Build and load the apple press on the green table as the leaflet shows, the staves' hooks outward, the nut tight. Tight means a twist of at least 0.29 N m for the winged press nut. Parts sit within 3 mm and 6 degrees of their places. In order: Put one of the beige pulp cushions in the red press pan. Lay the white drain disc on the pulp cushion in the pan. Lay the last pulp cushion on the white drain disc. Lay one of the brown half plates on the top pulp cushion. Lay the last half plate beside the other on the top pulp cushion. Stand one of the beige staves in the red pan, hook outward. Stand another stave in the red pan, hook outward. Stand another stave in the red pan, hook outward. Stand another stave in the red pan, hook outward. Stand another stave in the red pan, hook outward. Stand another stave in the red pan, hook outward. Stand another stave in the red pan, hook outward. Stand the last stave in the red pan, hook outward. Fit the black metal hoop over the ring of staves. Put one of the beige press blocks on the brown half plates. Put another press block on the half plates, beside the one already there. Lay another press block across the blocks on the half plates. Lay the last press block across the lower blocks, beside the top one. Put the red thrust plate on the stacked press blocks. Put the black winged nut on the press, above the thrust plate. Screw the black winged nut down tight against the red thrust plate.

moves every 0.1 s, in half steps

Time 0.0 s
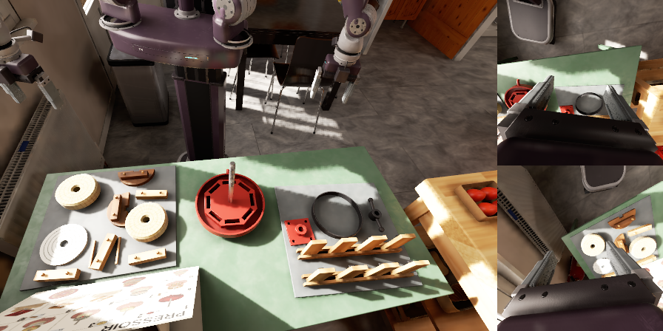C553 R367619385500600500599500486094e384508426 L575619413500600500599500486094e535509434

R498498501 L498498501
B504499501
R500500503 B513498503
B525496507
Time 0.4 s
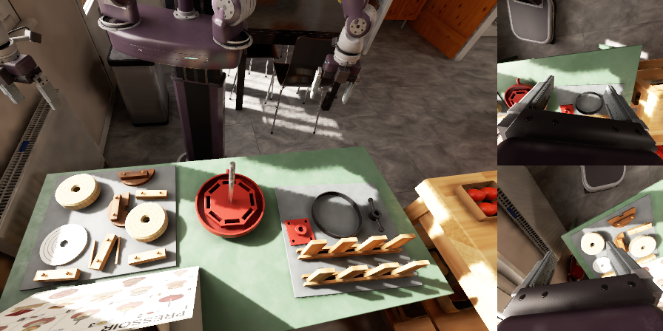C553 R367618383500600500599500487094e384508423 L575619412500600500599500487094e534509432

B537494510
B547492512
B554491513
B557490514
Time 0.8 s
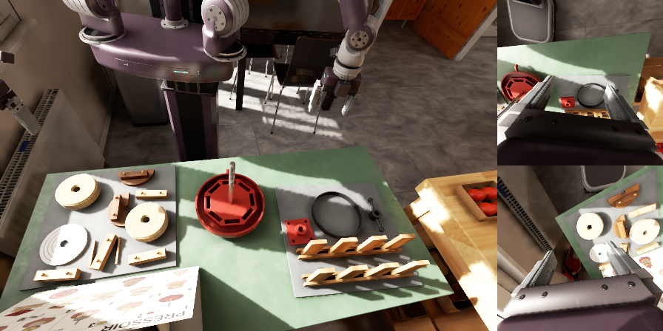C553 R364619360500600500600500490094e380508401 L571619396500600500600500490094e530509415

B557490515
B554491514
L500498507 B549492512
B540494510
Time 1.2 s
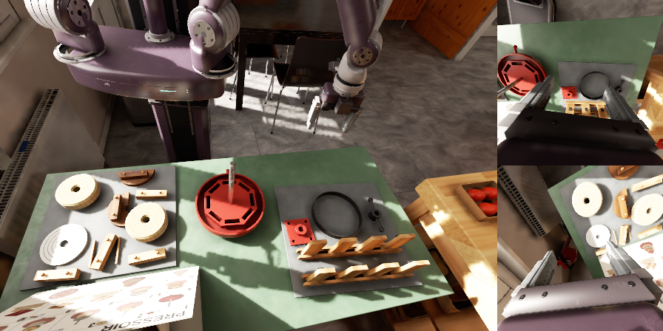C553 R362619330500600500600500495094e376508375 L566619376500600500600500495094e525509396

B528495508
B516497505
hold
hold
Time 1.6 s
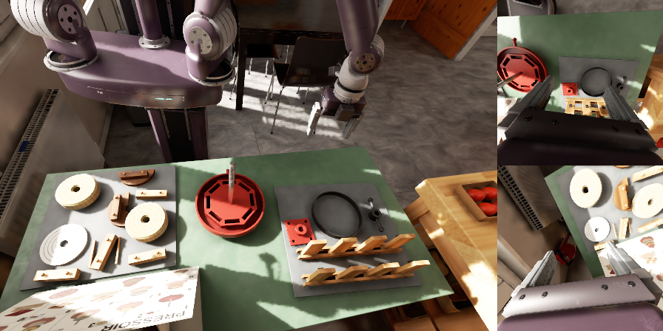C553 R361619324500600500600500496094e375508367 L566619372500600500600500496094e524509390

hold
hold
hold
hold
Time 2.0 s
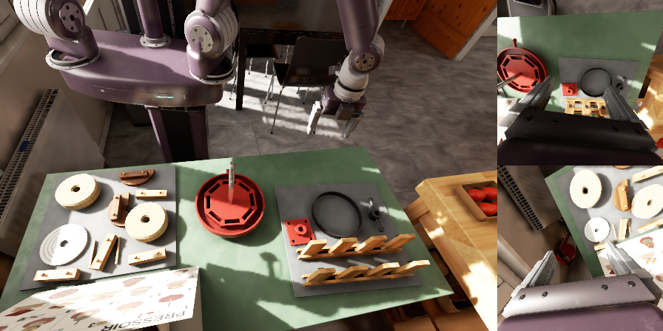C553 R362619324500600500600500496094e375508366 L566619372500600500600500496094e524509389

hold
hold
hold
hold
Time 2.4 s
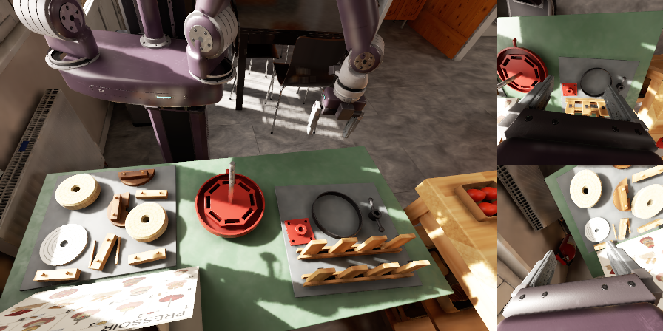C553 R362619324500600500600500496094e375508366 L566619373500600500600500496094e524509389

R498518514500488500484 L479502486500508500484
R497536525500474500500 L457508470500514500500
R494546535500462500500 L435514461499522498500
R495552544500454500500 L419518459499528498500
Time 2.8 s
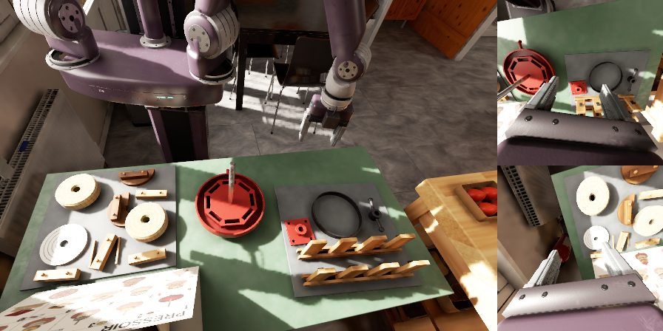C553 R361627330500600500598500519078e373510365 L555622366501600500598499483078e520508386

R496556551500448500500 L410522461500530500500
R494556552500446500500 L408524465498530501500
R496558554500446500500 L403524468498532501500
R496558554500446500500 L398524472500532503500
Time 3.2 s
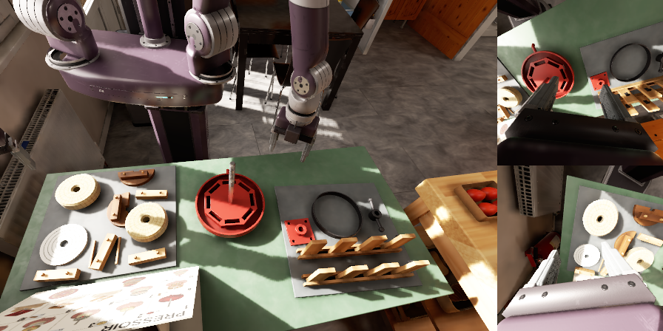C553 R360641341500600501582500557078e369516362 L535628358501600501592499460078e512508380

R496560554500446500500 L394524473500532503500
R496564554498446501500 L393526475498532501500
R496570554498448501500e465558477 L396528479498532501500
R498574554500448500500 L397530483497532502500
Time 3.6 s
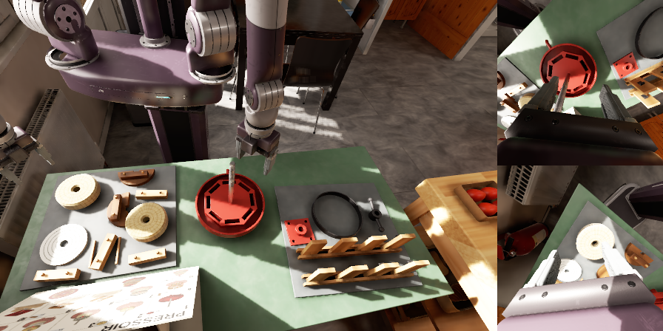C553 R360654351500600500557500582078e362527357 L514633353502600501581499442078e502510372

R499574548500454500500 L398528485498532504500
R501572542500462500500 L399524483500532503500
R499562526498478501500 L398526485500532503500
R498550514498490501500 L398528487498532501500
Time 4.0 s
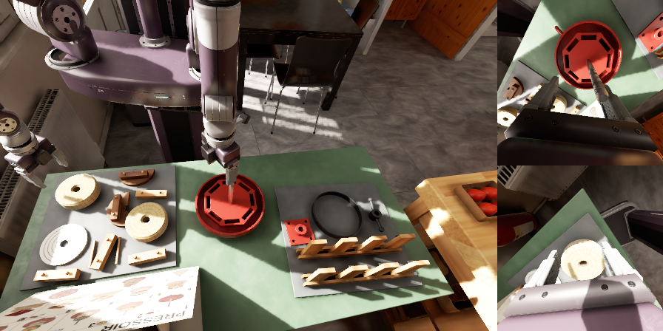C553 R360670360500600500532500595078e356543353 L492639349501600501564500424078e489514363

R498534507 L397528490498530501500
R500520503 L394526493498530504500
R500508500 L391530495500532503500
L391532492500532503500
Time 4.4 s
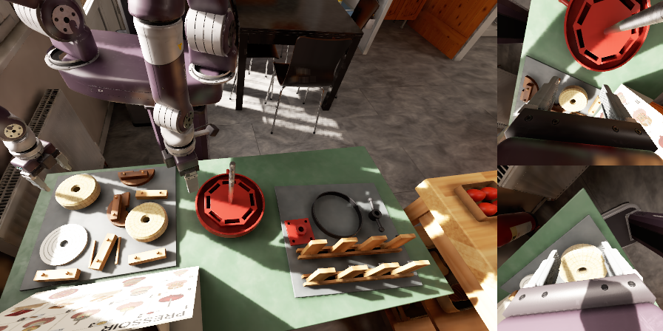C553 R359676360500600500530500595078e354549352 L466647346501600501542500409078e472520359

L391530492500530503500
L394530495500530503500
L394530500498530501500
L394530503500530503500
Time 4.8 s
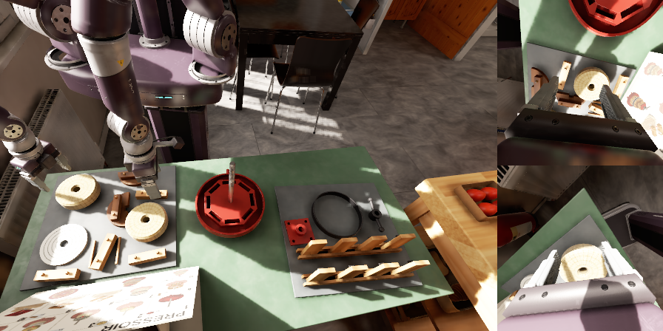C553 R359676360500600500530500595078e354549352 L442654345502600500520500402078e453528358

L398530505498530504500
L400528503500530503500
L397528503500530503500
L394532505500530503500
